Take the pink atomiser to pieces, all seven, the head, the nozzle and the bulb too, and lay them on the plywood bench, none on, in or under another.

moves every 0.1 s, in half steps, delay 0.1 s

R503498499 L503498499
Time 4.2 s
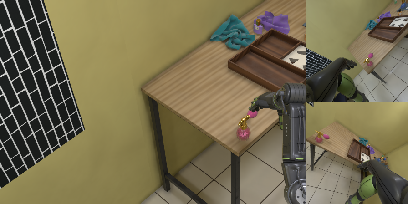C543 R657797565500600499452500588096t515488623i521606624m504606625r487607622l472604602e736761581 L568793532500600500549500413096t515512623i521394624m504394625r487393622l472396602e575790451

B503502501
B509508505
B518515511
L495502502 B527523516
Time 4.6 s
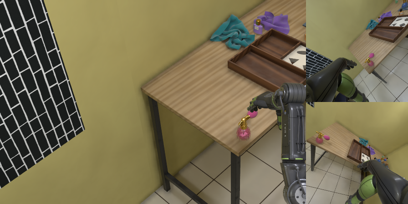C543 R654797566500600500451500587096t515488623i521606624m504606625r487607622l472604602e733761582 L566793532500600500549500413096t515512623i521394624m504394625r487393622l472396602e573790451

B536529520
B542534523
B545538526
B548541527
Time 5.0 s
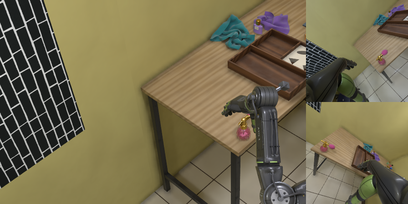C543 R627797570500600499445501584096t515488623i521606624m504606625r487607622l472604602e709761590 L541793531500600500555500416096t515512623i521394624m504394625r487393622l472396602e557790450

B548541527
B547540527
B544538526
B541535524
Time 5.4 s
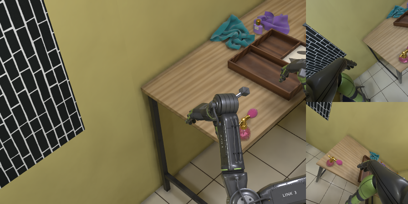C543 R593798572500600499438501579096t515488623i521606624m504606625r487607622l472604602e673761599 L510794526500600500562500421096t515512623i521394624m504394625r487393622l472396602e533790446

B535529520
B527522515
B518515510
B510508505
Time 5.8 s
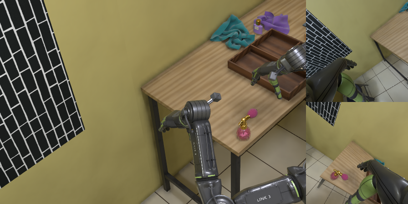C543 R570798572501600499434501575096t515488623i521606624m504606625r487607622l472604602e646761604 L490794521501600500566499425096t515512623i521394624m504394625r487393622l472396602e516790443

hold
hold
hold
hold
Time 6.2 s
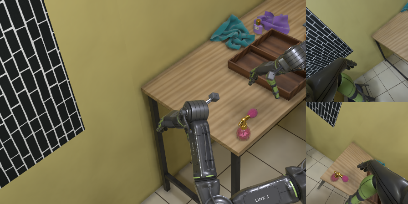C543 R569797572500600500434500575096t515488623i521606624m504606625r487607622l472604602e642761604 L490793520500600500566500425096t515512623i521394624m504394625r487393622l472396602e513790442

hold
hold
hold
hold
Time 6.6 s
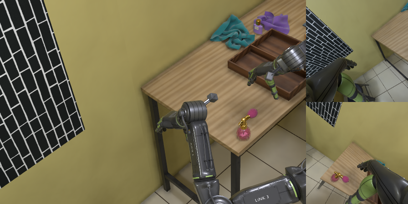C543 R568798572500600500434501575096t515488623i521606624m504606625r487607622l472604602e642761604 L488794521500600500566500425096t515512623i521394624m504394625r487393622l472396602e513790442

R504498500 L504496500
Lr500503501
Li501500500m501500500r500525500l501510505
Li502500500m502500500r501555484l504540505
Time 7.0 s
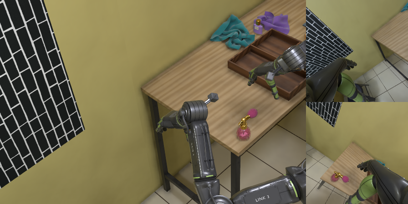C543 R568797572500600500434501575096t515488623i521606624m504606625r487607622l472604602e642761604 L489793521500600500566500425096t515512623i521394624m504394625r487395622l472396602e513790442

Lr502560458l507562484
Li502500500r502539446l506553457
Lr502514464l503526456
Lr501502487l500503472
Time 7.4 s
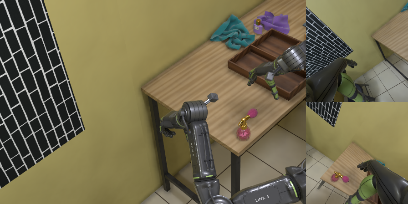C543 R568798572500600500434501575096t515488623i521606624m504606625r487607622l472604602e642761604 L489793521500600500566500425096t515512623i523395624m506394625r489460576l479462578e513790442

Lr500500498l500500493
Lr500499496l501499496
Rr500498500
Ri501500500m501500500r500475500l501490505 Lr500500498
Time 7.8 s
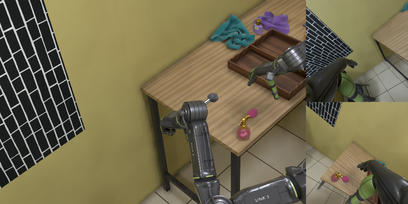C543 R568798572500600500434501575096t515488623i521606624m504606625r487607622l472604602e642761604 L489793521500600500566500425096t515512623i524395624m506394625r490460568l479461561e513790442

Ri502500500m502500500r501445484l504460505 Lr500500499l500500499
Rr502440459l507438484
Ri502500500r502461446l506447457
Rr502486464l503474456
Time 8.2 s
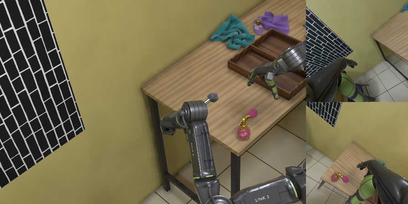C543 R568797572500600500434501575096t515488623i523605624m506606625r489545595l477551599e642761604 L489793521500600500566500425096t515512623i524395624m506394625r490460566l479461560e513790442

Rr501498487l500497472
Rr500500498l500500493
Rr500501496l501501496
R504500501499500502500 L507500503
